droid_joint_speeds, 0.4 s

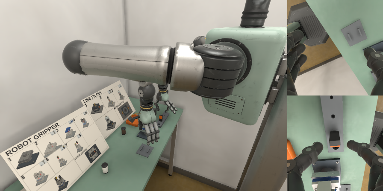R joints 88 36 -124 89 -56 0 -52, 526 -256 109, -2 0 -100, -96 -26 2, 40, tips 0 -30 145, 23 101 131, 0 28 147, -23 102 129. L joints 94 30 -116 128 -69 -11 -15, 363 125 204, 0 0 -100, 94 -34 0, 99, tips 0 59 145, 23 -58 147, 0 -58 147, -23 -58 147. Torso joints 943. Base. Camera -39 609 714, 59 -68 -43, -76 -66 0

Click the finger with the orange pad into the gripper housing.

[-0.18, -0.11, 0.00, -0.12, 0.11, -0.08, 0.01, 0.73, 0.000, 0.007, 0.000, 0.000, -0.004, 0.003, 0.000, -0.009, 0.000, 0.000, 0.000, 0.000, 0.00, 0.00, 0.00, 0.00, 0.00, 0.00, 0.00, 0.21, 0.000, 0.000, 0.000, 0.000, 0.000, 0.000, 0.000, 0.000, 0.000, 0.000, 0.000, 0.000, 0.000, 0.000, 0.000, 0.000]
